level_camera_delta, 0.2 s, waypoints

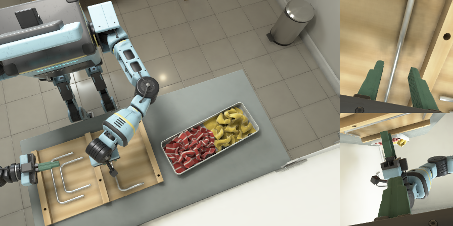R -409 1038 166, 94 21 26, -26 0 96, 0. L -221 1139 200, 0 100 0, -94 0 -35, 38. Base. Camera 1205, 4 94 35, 100 -4 0

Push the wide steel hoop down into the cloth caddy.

R500500500 L500510500500500500495
